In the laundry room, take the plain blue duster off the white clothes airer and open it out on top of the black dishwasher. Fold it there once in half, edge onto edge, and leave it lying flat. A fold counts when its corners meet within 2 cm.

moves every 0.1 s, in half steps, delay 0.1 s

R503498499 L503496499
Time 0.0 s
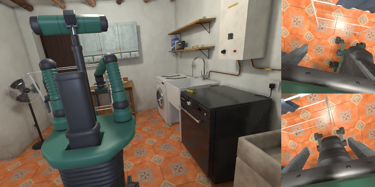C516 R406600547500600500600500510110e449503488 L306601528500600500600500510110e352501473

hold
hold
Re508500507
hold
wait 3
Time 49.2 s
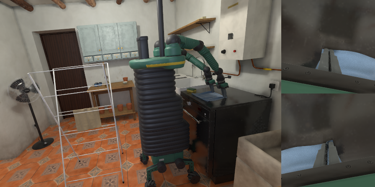C516 R696620575530595505514500401007e628492573 L690620620531595504514500401002e618508655

R482458495 L482458497
R482462495 L484462498
R487472494 L488472498
R493484495 L494484497
hold
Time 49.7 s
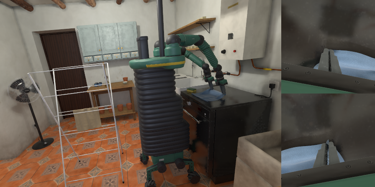C516 R693612574531595505514500401007e628482573 L687612619531595504514499401002e618502660

hold
hold
R494494497 L494494499
R489486494501500496500 L486484498503500496500
R477480491499502492500e530452446 L480474497503500492500
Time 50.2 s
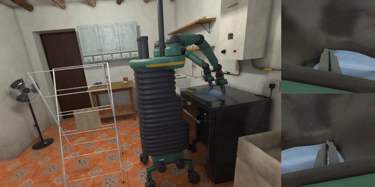C516 R693611575531595505514500401007e629479572 L686611619531595504514500401002e618501661

R466476487497500493500e550446390 L475468494501500492500
R469466489497498492500e546456377 L473466494501500492500
R477458493499498490500e525466411 L473468494503498492500
R477462495501500490500e510472443 L472468496503498492500
R464452495499500490500e502464460 L462454495503500492500e488480525
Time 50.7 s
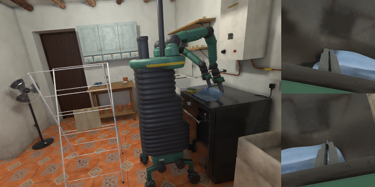C516 R687604573538592503515498401007e638468547 L680604618539592506515500401002e615496667

R451436493497500490500e492446469 L449436493503500492500e484470530
R441422489499500496500e482426485 L441422489500500498500e489454531
R437418487497500506500e469416502 L439416487499500506500e491444523
R438416485496500512500e456406512 L437414487500500512500e491438517
R438414485496502514500e445404520 L439414487500500514500e490436513
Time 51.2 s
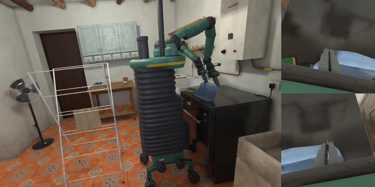C516 R673585571541591502515496401007e632448542 L666585616540591506515500401002e611483675

R438414485496502516500 L439414485497500518500e489436508
R436416485495502520500 L436414485497500520500e487440506
R434416484497502520500e430420494 L432416484499500522500e485444508
R433416488501502520500e445434448 L431416486499500522500e483448506
R430420484501500524500e455448419 L432416482497500524500e481452505
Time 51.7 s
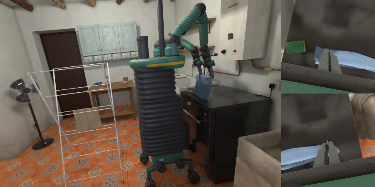C516 R657562568527596500515496401007e614424541 L650563613526596504515500401002e607467678

R430420482501500524500e456458415 L432416482497500524500e481458505
R430424484501500524500 L432420480499500524500e483462506
R431428486501500524500 L432426482499500522500e488470500
R433450488501500520500 L434448484497500520500
R439476491500502516500 L437476489498500516500
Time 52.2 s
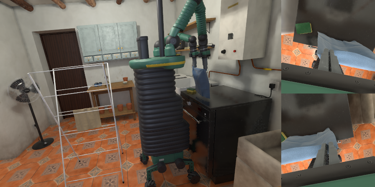C516 R639543563508600500515499401007e600414525 L632543608508600502515501401002e602458680

R452496495498502512500 L449496491498500512500
R468504497499500508500 L465504493499500508500
R482506497 L480504495
hold
L496498497
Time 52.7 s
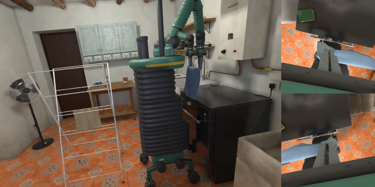C516 R629543562501600499515499401007e598413525 L623542607501600501515501401002e602458680

hold
hold
hold
hold
hold
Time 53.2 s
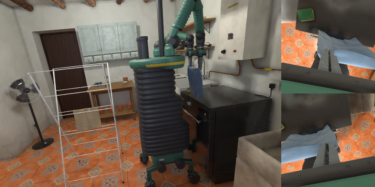C516 R629543562501600500515499401007e598413525 L623543607500600501515501401002e602458680

hold
hold
hold
hold
hold
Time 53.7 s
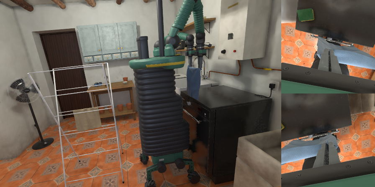C516 R629543562501600500515499401007e598413525 L623542607500600501515501401002e602458680

hold
hold
hold
hold
hold
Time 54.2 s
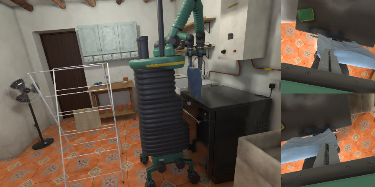C516 R630543562501600500515499401007e598413525 L623542607500600501515501401002e602458680

hold
hold
hold
hold
hold
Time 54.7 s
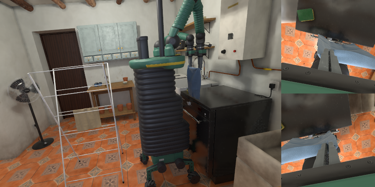C516 R630543562501600500515499401007e598413525 L623542607500600501515501401002e602458680

hold
hold
hold
hold
hold
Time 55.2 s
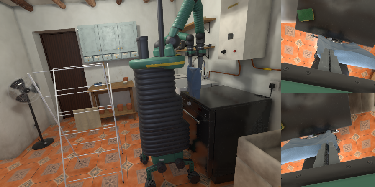C516 R629543562501600500515499401007e598413525 L623542607500600501515501401002e602458680

hold
hold
hold
hold
hold
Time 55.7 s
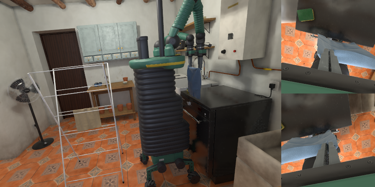C516 R629543562501600500515499401007e598413525 L623542607500600501515501401002e602458680

hold
hold
hold
hold
Re510506487
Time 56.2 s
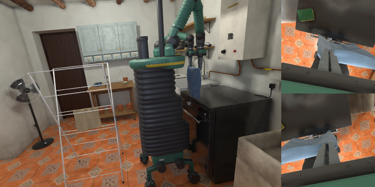C516 R629543562501600500515499401007e598413525 L623542607500600501515501401002e602458680

Re521514469
Re529522454
Re532528446
Re535536440
Re539544437
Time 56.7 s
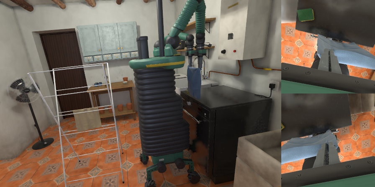C516 R629543562501600499515499401007e605419513 L623543607500600501515500401002e602458680

Re542552435
Re544562436
Re544572436
Re535564451
hold
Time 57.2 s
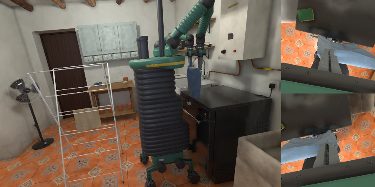C516 R630542562501600500515500401007e615435496 L623543607500600501515500401002e602458680

R496498499500500500500
hold
hold
hold
R498498500
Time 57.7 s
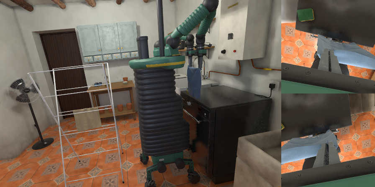C516 R629543562500600500515500401007e615435496 L623542607500600501515501401002e602458680

hold
hold
hold
R512506502500500498500 L512506502
R530516504501500496500 L532518505501500496500
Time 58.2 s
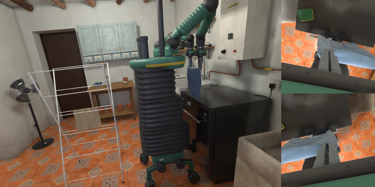C516 R630543562501600500515500401007e616436496 L623543607500600501515501401002e602458680

R555530508501500494500e531528513 L555532508501500492500
R573542511501500490500e538538516 L573542511499502490500
R581550512502500488500e542542520 L581550512500502488500
R583556514502500486500e539544522 L583556514502500486500
R581564512502500486500e539550524 L579562511502500484500
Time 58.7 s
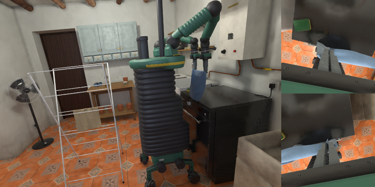C516 R647554565507600501515500401007e626446501 L641554609507600501515500401002e607466677

R577570511502500484500e539554524 L577570511503500482500
R577572511503500482500e537556526 L575574511501500482500
R577574513505500480500e533560525 L577576511501500482500
R577574513505500480500e529562524 L577576511503500482500
R577574511503500482500e527568524 L577574511503500482500
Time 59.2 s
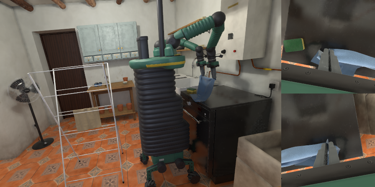C516 R669574568520598503515500401007e635462508 L662574613520598503515500401002e613479672

R577576511503500482500 L575574511503500482500
R577576511503500482500 L575576511501500482500
R575574511503500482500 L577576511501500480500e515564468
R575572511503500482500 L575574511503500480500e511568465
R573570511505500482500 L573570511503500482500e510564461
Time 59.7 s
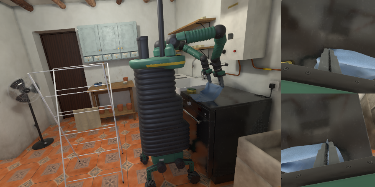C516 R689595571533594504515499401007e640481516 L683596616534594505515500401002e617494664

R569564512505500482500 L569564510503500482500e508560457
R561552509503500482500 L559552509502502484500e503552462
R551542507502500484500 L549542507502502484500
R546536507504500484500 L546536507500500484500
R544532506504500484500 L544534504500500486500
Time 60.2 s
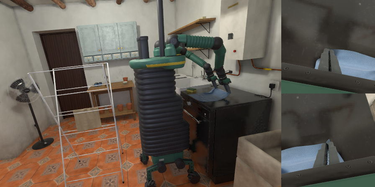C516 R706611574545589507515500401007e640498525 L700612618545589507514500401002e619507654

R543532508502500486500 L544532504502500486500
R541530508502500488500 L542530506502500486500
R533524507502500488500 L532524505502500488500
R522514503 L520514503501500492500
R510504501 L508504501
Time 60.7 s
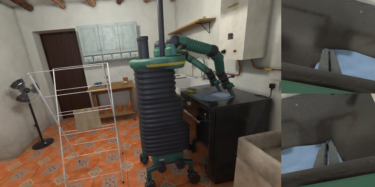C516 R717620575554584508515499401007e637509533 L710620620554584508514500401002e618515644

hold
R498498500502500498500
hold
hold
hold
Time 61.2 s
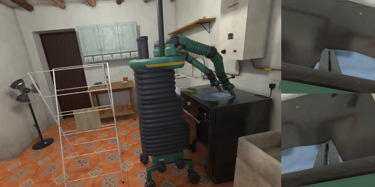C516 R718620575555583509515500401007e637510533 L711620620555583508514500401002e618516643

R488486498498500502500 L488488498500500502500
R474472496497500506500 L474474496499500506500
R456452494498500512500 L456454494496498512500
R441436491498502516500e517432454 L443436492495498518500e500448557
R433426490497500518500 L433426490497500520500
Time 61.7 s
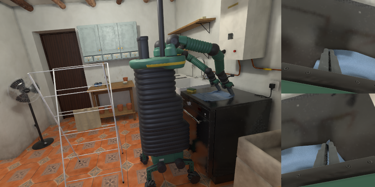C516 R712614574550586507515500401007e640499525 L705614619551586507515500401002e619508653

R429424490497500518500 L429422490497500520500
R427420487497500518500 L427418487497500518500
R425416487497500518500 L425416487497500518500e492440541
R423414487497500518500 L423414489497500518500
R423412489497502518500e486424468 L423410489497500518500
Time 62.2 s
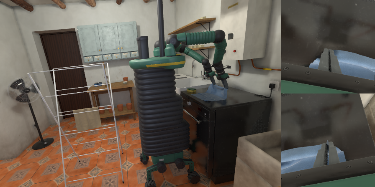C516 R693593572537593506515500401007e640476514 L687594616537593505515499401002e617490666

R421412489495500518500e483426475 L423408489497500518500
R421412489495500518500e479428477 L421410487497498518500
R421410489497500518500e473430474 L421410487499498518500
R421410489497500518500e471434478 L423410489499500518500
R421412489497500518500e467436477 L421410489497500518500
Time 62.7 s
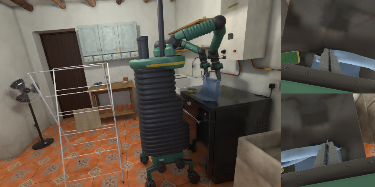C516 R673570569524597504515500401007e633456506 L667570613524597503516500401002e612474673

R419416488497500518500e465442477 L417412488497500518500
R413422487497500518500e463448476 L411420487497500518500
R407428487497500520500e463452478 L405428484497500520500
R401434486497500520500e463458478 L401434484497500520500
R399440485497500518500e462466480 L399440483497500518500
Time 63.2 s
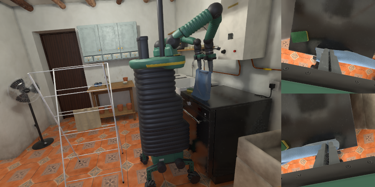C516 R651550565510600502515500401007e622440500 L644550610509600501516499401002e605462678

R397454485495500518500e466472481 L399454485497500518500
R399472485497500518500e474482484 L399470485497500518500
R403492486497500518500e488494488 L403490486499500518500
R413510487497500518500e499504494 L411508485497502518500
R435532491498500514500e514514504 L431532488498502514500
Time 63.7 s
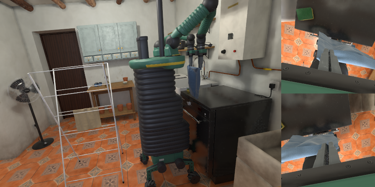C516 R625542562496600499515500401007e615435496 L619542606495600499516500401002e602459680

R460548496499502508500e527522512 L458548494499500508500
R496552501500500502500 L496550499500500502500
R530546504501500496500 L530546504501500496500
R563532509501500490500 L563532509502500488500
R587518513502500484500e519520511 L587518513503500482500
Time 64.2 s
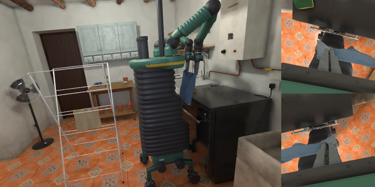C516 R621554561492600498515499401007e621440499 L615554605491600499515500401002e605464679

R597518514505500482500e519524509 L597518514503500480500
R597526514505500480500e524528516 L597528514503500480500
R595542516503500480500e531536521 L593544513503500480500
R591558515503500480500e535548525 L591558515503500480500
R589566513503500480500e535556525 L589566513501500480500
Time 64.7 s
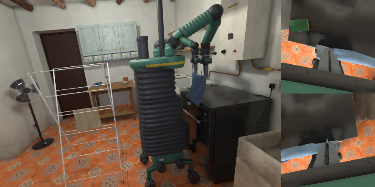C516 R649564565508600501515500401007e630451505 L642564609507600502515500401002e610470675

R587568513503500480500e533558525 L589568513501500480500
R587568515503500480500e531562525 L587568513503500480500
R587568513503500480500e527566524 L585568512503500480500
R587568513505500480500e523566525 L585568514503500480500
R587568513505500480500e520570529 L587568515503500480500
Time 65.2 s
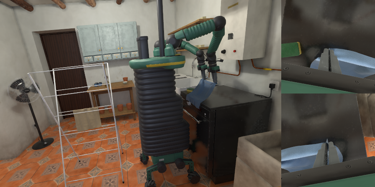C516 R673584569523597503515499401007e638468512 L666584613523597504515500401002e615484669

R587566513503500480500e516574529 L587568513501500480500
R587566513503500480500e512580528 L587568511501500480500
R585564514503500480500 L583566512503500480500
R581560512503500480500 L579560511503500480500
R569552510505500480500 L569552510503500480500
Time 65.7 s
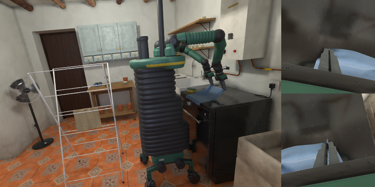C516 R696603572538593505515499401007e641488521 L689603616537593506515500401002e619499659

R559542509505500482500 L559542509503500482500e501552462
R551536509504500484500 L551536507500500484500e499550465
R547532509502500484500 L548534507500500486500e498544461
R545532509502500484500 L546532507502500486500e498544455
R544530506504500486500 L542530506502500486500
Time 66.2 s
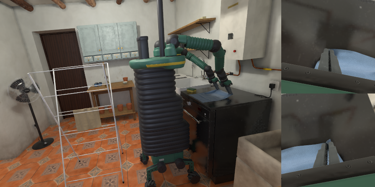C516 R710614574548587507515499401007e639500527 L703615619548587507515500401002e619509651

R536522505504500488500 L534524503502500488500
R524512503 L522514501501500490500
R510504501501502494500 L510502501
hold
hold
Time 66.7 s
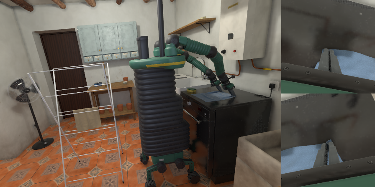C516 R718620575556583508515500401007e637510534 L711620620555583509515500401002e618516643

hold
hold
hold
R499498496500500500505 L497502504498498500510
R499498492500500500518 L497502508498498500522
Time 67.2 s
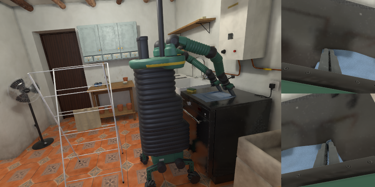C516 R718620575556583508514500401009e637510533 L711620620555583509515500401002e618516643

R502498488 L496500514
R500498484500500500516 L496500516500500502524
R501498482 L495500518
R500498484500500500511 L493500517500500500512
R500498486 L494500515
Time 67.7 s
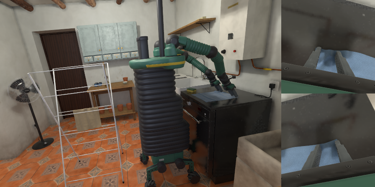C516 R719620572556583508514500401048e637509531 L711620623555583509515500401048e618515646

R500496488 L494498511
R495484491 L493486509
R488470496500498502497 L487472504500500502497
R478458499495492503500 L478458499502506502500
R468454495491484505495 L468452497508514503496
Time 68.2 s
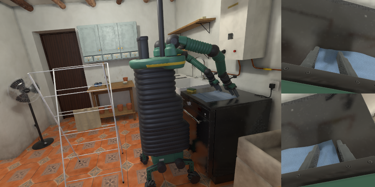C516 R718617569555583508516499401047e639503526 L709617625555583508514501401047e618511652

R459466492484470510500 L462464497517528507500e502462531
R453482489476456515495e510450503 L458480496525542510495
R453492491473450516500e506458511 L456492498527548510500
R453496491473448518495 L456494498527548510496
R451496489471448518500 L456494498529548512500
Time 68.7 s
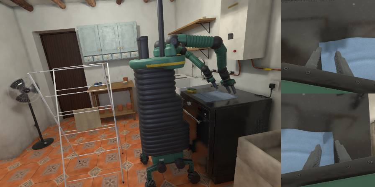C516 R707611567543590509549486414034e641490525 L699611625552585507481519404034e619500658

R453494489473452516500 L458492498527544512500
R469494493484470512500 L472494498517528507500e521454469
R484496498493488505500 Le526452449
L496496497502502502500e525452437
R498498500 Le522456430
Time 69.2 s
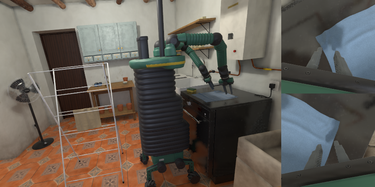C516 R700611566532595506572480434034e641486526 L692611624549587507456531416034e624488650

Le521466426
Le515472427
Le510478429
R490494499498492502497 L492494501503506505497e506478434
R473496494491472509497 L474496498508526513500e502476442
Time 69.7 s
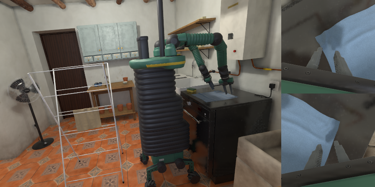C516 R700611565532595506573480434034e641486526 L692611624548587506455531416034e627480633

R461494492486456514500 L458496496513542522500
R457492492488450516500 L454494497512550528500
R457494490489450519500 L452494497510550532500
R457494490489450519500e496516473 L450494497507550533500
R457494490490448517500e497516479 L450496497507550533500
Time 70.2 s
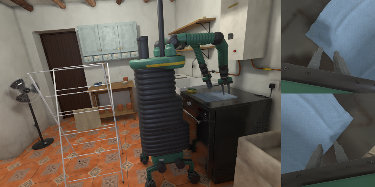C516 R692610563518598506593485466031e641486521 L684610623532595500424525441031e627475623

R457494490490448517500e498514488 L452496499509550534500
R461492492490452517500e499514496 L454496499510548532500
R467494493492464513500 L464494501506538525500
R477494495495476509500 L475496502504524517500
R488496498497488504500 L486498502503512508500
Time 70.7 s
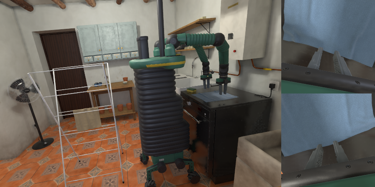C516 R681609560501600501599499512031e640488517 L672609623502600499402502482031e626476615

L494498501
hold
hold
hold
hold
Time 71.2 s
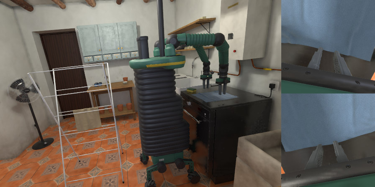C516 R680609560500600500599500515031e640488518 L671609623500600500401500485031e626477614

R497496504
R497496506
hold
hold
hold
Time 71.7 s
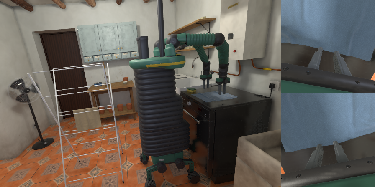C516 R680609561500600500599500515031e640488518 L671609623500600500401500485031e626477614

R500506500 L498506498
R502518498500498500500 L499518496498498500500
R504532499 L499532494
R504542499500498500500 L501542494
R504540501 L501540494500498500500
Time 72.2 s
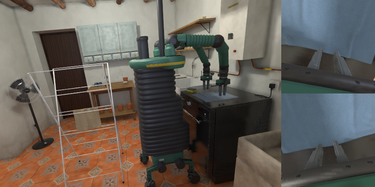C516 R681615561500600500599500516031e640494520 L671615622500600499401500484031e626484614

R502532500498498500500 L499532496
R500520500 L498520498
R496510501 L498510500
hold
hold
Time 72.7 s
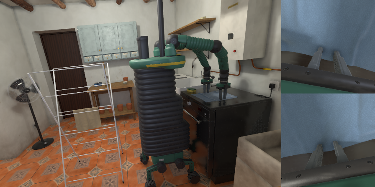C516 R682622561500600499599501517031e639500523 L672622621499600500401499483031e626490614

R498496500
hold
hold
hold
L495496503
